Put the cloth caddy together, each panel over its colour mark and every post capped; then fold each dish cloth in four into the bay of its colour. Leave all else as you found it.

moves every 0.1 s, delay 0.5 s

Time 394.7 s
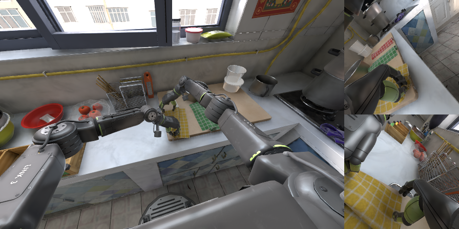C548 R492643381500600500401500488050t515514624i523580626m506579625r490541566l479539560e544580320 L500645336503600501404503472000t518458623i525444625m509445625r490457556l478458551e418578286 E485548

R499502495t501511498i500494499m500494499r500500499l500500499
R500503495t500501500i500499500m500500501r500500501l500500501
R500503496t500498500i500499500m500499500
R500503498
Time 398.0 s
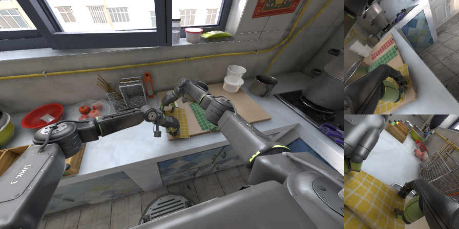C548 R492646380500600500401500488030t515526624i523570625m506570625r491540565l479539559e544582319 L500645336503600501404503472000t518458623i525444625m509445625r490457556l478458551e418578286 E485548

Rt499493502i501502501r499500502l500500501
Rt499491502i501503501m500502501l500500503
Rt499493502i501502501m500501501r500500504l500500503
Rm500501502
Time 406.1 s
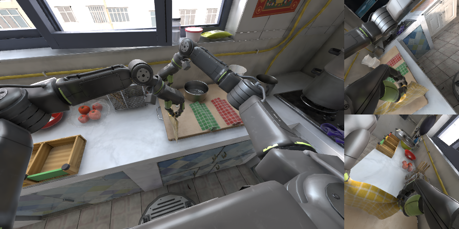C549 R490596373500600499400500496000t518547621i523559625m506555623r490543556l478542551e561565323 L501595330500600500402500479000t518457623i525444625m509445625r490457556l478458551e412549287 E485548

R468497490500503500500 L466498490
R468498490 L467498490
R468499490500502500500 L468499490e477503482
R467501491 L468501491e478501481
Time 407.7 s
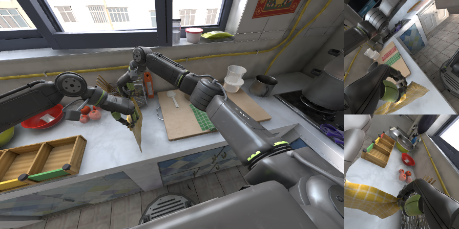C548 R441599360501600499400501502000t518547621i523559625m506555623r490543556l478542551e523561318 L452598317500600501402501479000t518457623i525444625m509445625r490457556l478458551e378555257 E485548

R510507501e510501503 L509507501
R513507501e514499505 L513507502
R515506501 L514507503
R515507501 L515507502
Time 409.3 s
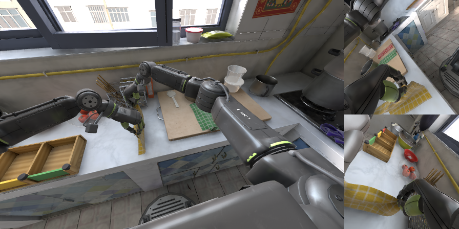C548 R449614363500600500400500502000t518547621i523559625m506555623r490543556l478542551e534566321 L459614319500600500402500479000t518457623i525444625m509445625r490457556l478458551e383562263 E485548

R513511503 L513513501
R512511503 L513512502
R511511501 L511510501
R510509501 L510508501
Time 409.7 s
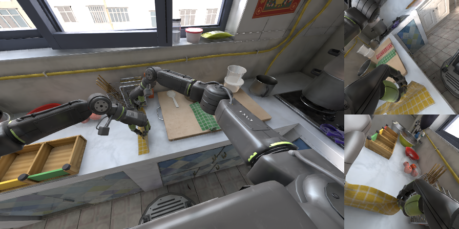C548 R454620364500600500400500502000t518547621i523559625m506555623r490543556l478542551e539570322 L465620320500600500402500479000t518457623i525444625m509445625r490457556l478458551e387565267 E485548

R508505501 L507506500
R505503500 L505503500
hold
L501499499
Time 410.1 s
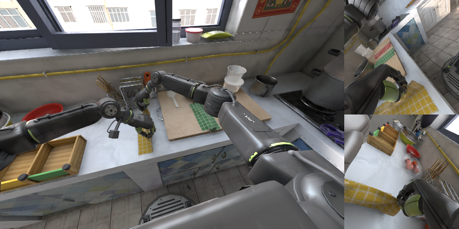C548 R459626365500600499400500502000t518547621i523559625m506555623r490543556l478542551e542573321 L470626321500600500402500479000t518457623i525444625m509445625r490457556l478458551e390568270 E485548

hold
hold
hold
hold
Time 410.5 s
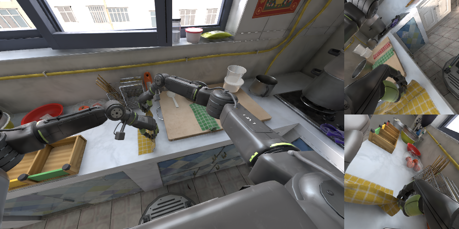C548 R461628366500600500400500502000t518547621i523559625m506555623r490543556l478542551e544574321 L472628322500600500402500479000t518457623i525444625m509445625r490457556l478458551e391569271 E485548

R501499499
R501499500
hold
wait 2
R501500498 L501501499
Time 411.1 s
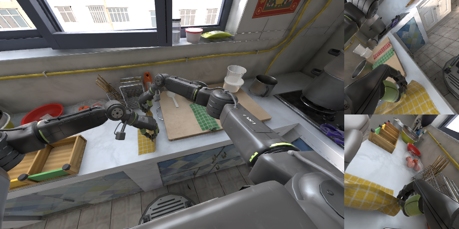C548 R461628366500600500400500502000t518547621i523559625m506555623r490543556l478542551e544574321 L472628322500600500402500479000t518457623i525444625m509445625r490457556l478458551e391569271 E485548

R502502498 L502504499
R505505499 L503507498
R506508499 L504509498
R506510499 L504511498
R504511498 L502512498
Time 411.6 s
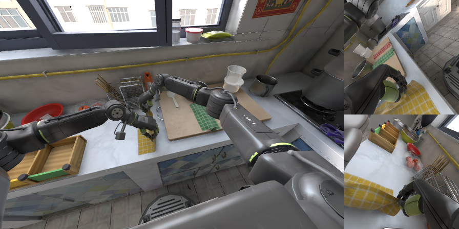C548 R461629366500600500400500502000t518547621i523559625m506555623r490543556l478542551e543574321 L472628322500600500402500479000t518457623i525444625m509445625r490457556l478458551e391569271 E485548

R502511498 L499511498
R499511498 L497511497
R496511498e493503499 L496511497e500503497
R494511496 L495511497
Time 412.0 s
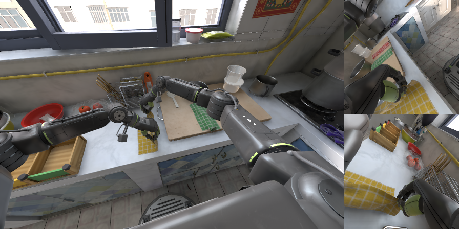C548 R463633366500600500400500502000t518547621i523559625m506555623r490543556l478542551e545576321 L474633321500600500402500479000t518457623i525444625m509445625r490457556l478458551e392571272 E485548

R494510496 L494511496
R494511496 L494511496
R494510496 L494509496
R493507496 L493508496
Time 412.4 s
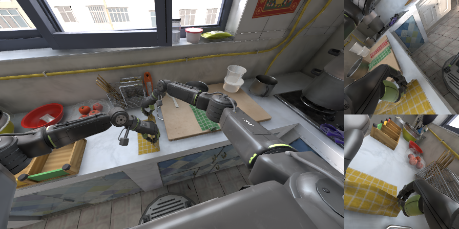C548 R463638366500600499400500502000t518547621i523559625m506555623r490543556l478542551e543578320 L473638321500600500402500479000t518457623i525444625m509445625r490457556l478458551e392573271 E485548

R493505496 L493507496
R493505496 L492505497
R492505496 L492504497
R492505497 L493504496
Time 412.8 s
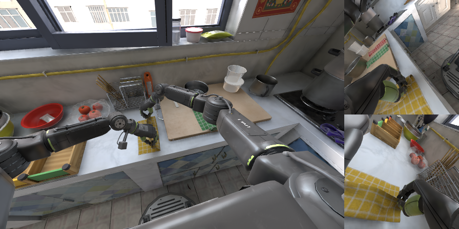C548 R460642365500600499400500502000t518547621i523559625m506555623r490543556l478542551e540580319 L470642320500600500402500479000t518457623i525444625m509445625r490457556l478458551e391576269 E485548

R492504496 L493505496
R493504497 L492505496
R493504497 L493504497
R493503497 L495503497
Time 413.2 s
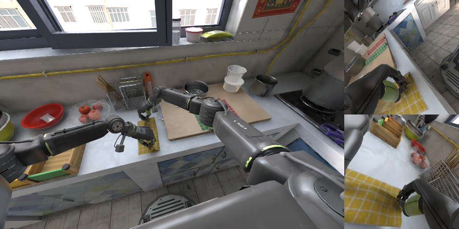C548 R456645364500600499400500502000t518547621i523559625m506555623r490543556l478542551e536582318 L466645318500600500402500479000t518457623i525444625m509445625r490457556l478458551e389577266 E485548

R495502497 L496502497
R498501498 L497501498
hold
L501499499
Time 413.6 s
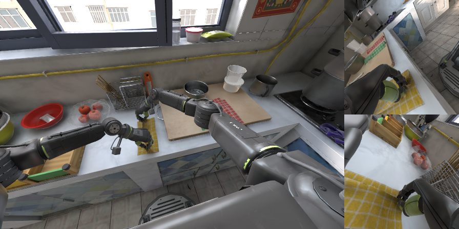C548 R452648363500600499400500502000t518547621i523559625m506555623r490543556l478542551e531583316 L463648317500600500402500479000t518457623i525444625m509445625r490457556l478458551e388578264 E485548

hold
hold
hold
hold
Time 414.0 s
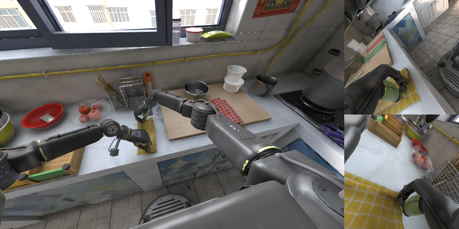C548 R451649362500600500400500502000t518547621i523559625m506555623r490543556l478542551e529583315 L461649317500600500402500479000t518457623i525444625m509445625r490457556l478458551e387578263 E485548

hold
L502499499
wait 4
R500499498 L499499499
R498499498 L497500498
R496499498 L496500498
R496499498 L495500497
R496499497 L495500498
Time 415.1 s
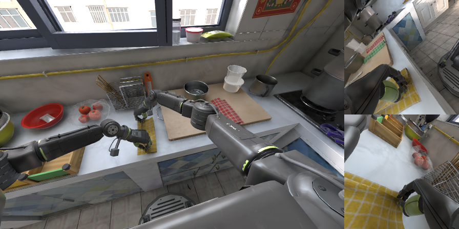C548 R451649362500600500400500502000t518547621i523559625m506555623r490543556l478542551e529583315 L462649316500600500402500479000t518457623i525444625m509445625r490457556l478458551e387578263 E485548

R498500497 L496501498
R500500498t500516492i498487495m499492496r500499502l500499501
R501499499t498497500i500497499m500502500r500499504l501498505 Li495515494
R500498498t497479503i501510500m501514502r500497507 L500499499t500480491i496509496m497509495r500501502l500501501
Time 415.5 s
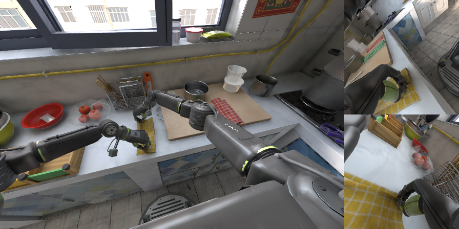C548 R449649362500600499400500502000t518547621i523559625m506555623r490543556l478542551e527583315 L460649316500600500402500479000t518457623i525444625m509445625r490457556l478458551e386578262 E485548

Rt497483503i501505500m501509502r500498507l501499507 Lt499496498i498501499m497502498r500501504l501501503
Rt498474503i500517501m501518502r500499505 L500498499t498520502i501484501m498483501r500503507l501503506
Rt500484501m500512500r500500502 L500498499t498527502i501480501m499479501r500502507l501502507
Rt500490500i500509500r500500502 Lt499526501i500481500m499479501r500501505
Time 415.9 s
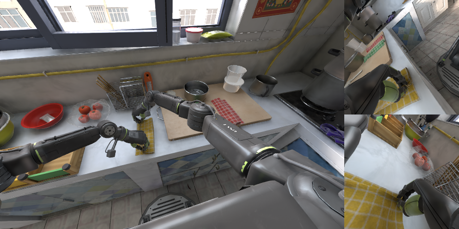C548 R448650362500600500400500502000t518546621i523559625m505555623r490542558l478541552e526583314 L458650316500600500402500479000t518458623i524444625m509445625r490457556l478458551e385579261 E485548

Rr500500501 Lt500511500i500492500m499491500
Li500499500m500498500r500500502l500500501
Lt500499500r500500501
hold
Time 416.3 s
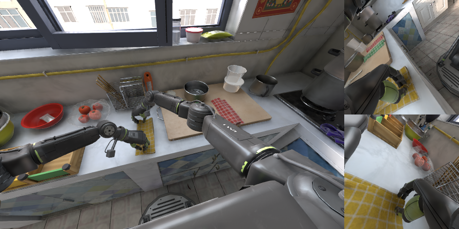C548 R448649361500600500400500502042t515519624i523575626m507575625r490540565l479539559e526583314 L458649316500600500402500479034t515477625i524427626m507428625r490460564l479461558e385579261 E485548

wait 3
R501497499 L501498499
R501495498 L501496499
R501490498 L501492500e500494503
R501486499 L501487500
R501484499 L501484500
R501484499 L501483499
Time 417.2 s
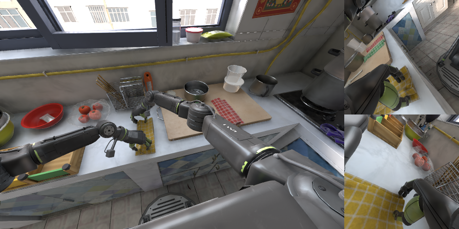C548 R448649361500600500400500502044t515517624i524576625m506576625r490540566l479540559e526583314 L458649316500600500402500479044t515483624i524424626m506423625r490460566l479461559e385579261 E485548

R502484499 L501483499
R502484499 L501484499
R501485499 L501486499
R500488498 L501488500
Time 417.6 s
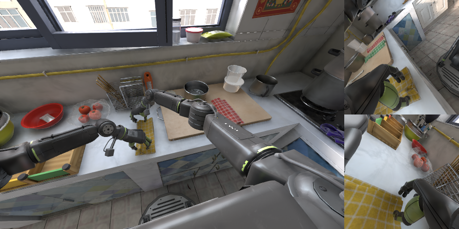C548 R448645361500600500400500502044t515517624i524576625m506576625r490540566l479540559e528581316 L458646316500600500402500479044t515483624i524424626m506423625r490460566l479461559e384576261 E485548

R501493499 L501493500
L501497499
R502498499
hold
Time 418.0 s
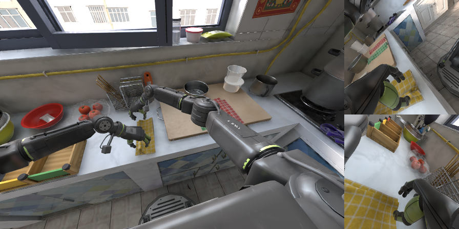C548 R448639361500600500400500502044t515517624i524576625m506576625r490540566l479540559e530578317 L458639316500600500402500479044t515483624i524424626m506423625r490460566l479461559e383573260 E485548

hold
hold
hold
hold
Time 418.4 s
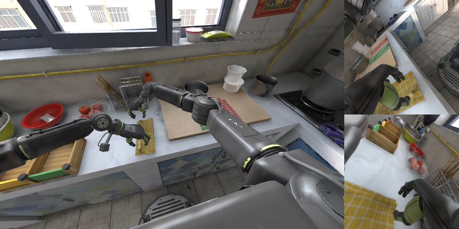C548 R447637361500600500400500502044t515517624i524576625m506576625r490540566l479540559e530578318 L458637316500600500402500479044t515483624i524424626m506423625r490460566l479461559e383572260 E485548

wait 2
R502502499 L500503500500501500500
R502507499500499500500 L499507501500501499500
R501511499500497500500 L498510502500501499500
R501513499500497500500t500501500 L498512502500501498500i500501500
R501513499500497500500t501508500i500497500m500497500r500500499 L498513502501501498500t500493499i500504499m500504499r500500499
R503513500501497499500t500503500i500498500r500501500 L498514502501501498500t500497500i500502500m500503500r500499500
R502512499t500509498i499495499m500496499r500500499l500500499 L498512503t500490499i499505499m500505499r500500499l500500499
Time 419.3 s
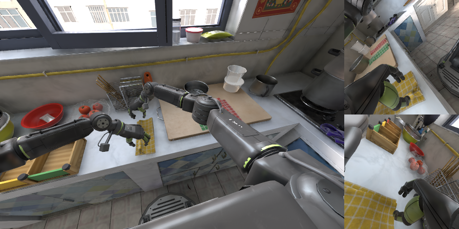C548 R448638362500600500400500502044t515517624i524576625m506576625r490540566l479540559e530578317 L457638316500600500402500479044t515483624i524424626m506423625r490460566l479461559e383573260 E485548

R502510499500498500500t499498500i500499500m500499500r500500501l500499500 L498511502500501499500t500501500i500499500m500499500r500500501l501500500
R502507499 L499508501i500499500m500499500e503503502
R502504499i500502501m500501501 L500505500t500504501l500500501
R501503499i500501500 L501502500
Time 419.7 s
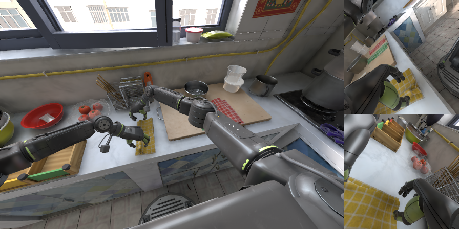C548 R448645362501600500400501497037t516522624i524574625m506574625r490540566l479539559e525581315 L456645317504600501402504481037t515479624i524427625m506426625r490460566l479461559e384577260 E485548

R501503498 L501503499
R501502498 L501503499
R502502499 L501503499
R502501498 L501502499
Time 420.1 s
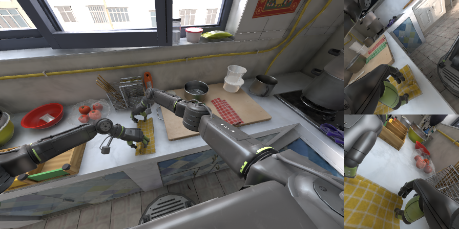C548 R448649362501600500400501495038t514521624i524573625m506573625r490540566l479539560e521582313 L455649318505600501402505482038t515479624i523427625m506426625r490460566l479461559e385579260 E485548

R502501498 L502502499
hold
hold
hold
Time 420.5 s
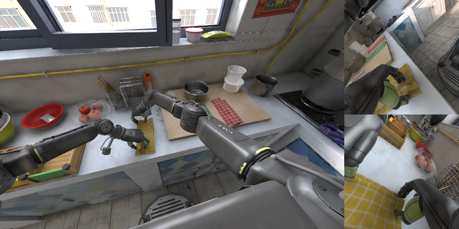C548 R448650362501600500400501495039t514520624i524574625m506574625r490540566l479539560e518582311 L455650318505600501402505482038t515480625i523426625m506426625r490460566l478461560e385580260 E485548

hold
hold
R502498498
R503498497
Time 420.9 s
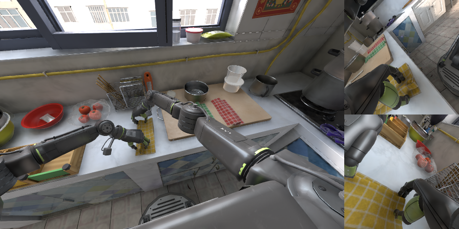C548 R448651362501600500400501495039t514520624i524574625m506574625r490540566l479539560e517582311 L455651318505600501402505482038t515480625i523426625m506426625r490460566l478461560e386581260 E485548

Lt500500499
hold
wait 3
R501499498 L501500499
Lt500500501
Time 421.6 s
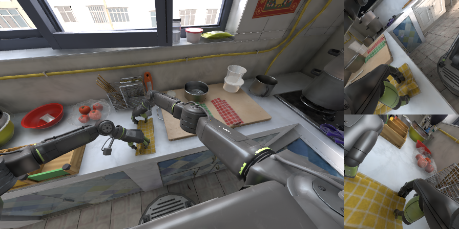C548 R448651362501600500400501495039t514520624i524574625m506574625r490540566l479539560e519582312 L455651318505600501402505482038t515480624i523426625m506426625r490460566l478461560e386581260 E485548

hold
hold
hold
R503499498t501497500i500502500m500503500 L502501500t501503500i500498500m500498500
R504498498t501495500i500505500m500505500 L503501500t501506500i500495500m500496500
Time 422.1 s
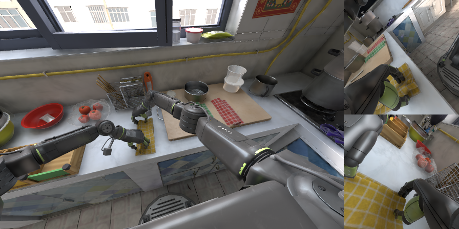C548 R448651362501600500400501495039t514520624i524574625m506573625r490540566l479539560e518582311 L455651318505600501402505482038t515480624i523426625m506426625r490460566l478461560e386581260 E485548

R505499499 L503501500t501507500
R505499499t500495500i500505500m500505500 L503501499t500509500i500495500m500495500
R504498498 L504500499t500508500
R504498498t500495500i500505500m500505500 L504500499t500509500i500495500m500495500
R505499498i500503500m500504500 L504500500t501507500i500497500
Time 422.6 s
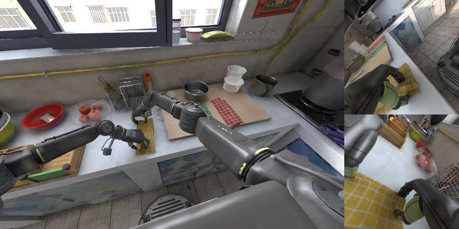C548 R448652362501600500400501495041t515519624i524575625m506575625r490540566l479539560e520583312 L456651318505600501402505482041t515481624i524425625m506425625r490460566l478461560e386581261 E485548

R505499498t500495500i500504500m500505500 L504500500t501508500i500495500m500495500
R504498499i500503500 L504500500i500497500
R504498499t500495500i500505500m500505500 L503500500t500507500i500495500m500496500
R504499499m500504500 L503500500i500497500
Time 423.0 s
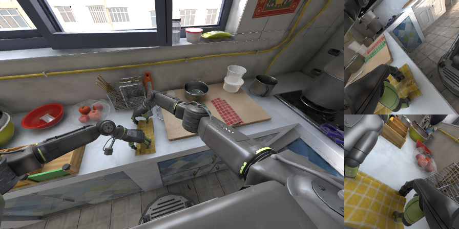C548 R450651362501600500400501495054t515513624i524581625m506581625r490540566l479539560e522583313 L457651318505600501402505482056t515490624i524419625m506419625r490460566l478461560e386581261 E485548

R504499499t500495500i500505500m500505500 L503500499t500506499i500496500m500496500
R504499499i500503500m500503500 L503500499i500497500
R504499498t500495500i500504500m500504500 L504500500t500505499i500495500m500495500
R504499498t500497500 L504500500t500503500i500497500
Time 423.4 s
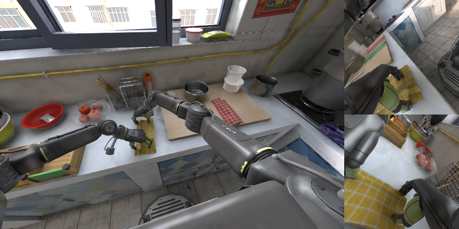C548 R451651362501600500400501495062t515508624i524585625m506586625r490540566l479539560e525584313 L458651319505600501402505482066t515496624i524415625m507414625r490460566l478461560e387581262 E485548

R505499499t500495500i500504500m500505500e503497503 L504499500t500504500i500496500m500495500
R505499499t500497500i500503500m500504500e503497503 L504499500t500502501i500497500
R504498499m500504500e502499501 Lt500501501
R503499498 L502500500t500499501
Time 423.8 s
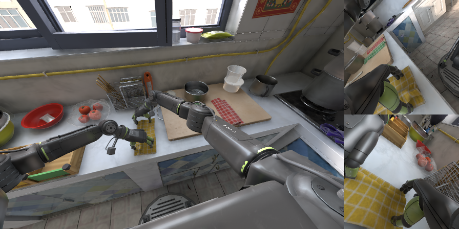C548 R452652362501600500400501495073t515503624i524590625m506591625r490540566l479539560e526584314 L459651319504600501402505482077t515502623i524410625m507410625r490460566l478461560e387581262 E485548

Rm500501500 Lt500498500
Rm500498500 Lt500497500
Lt500496500
Lt500495500
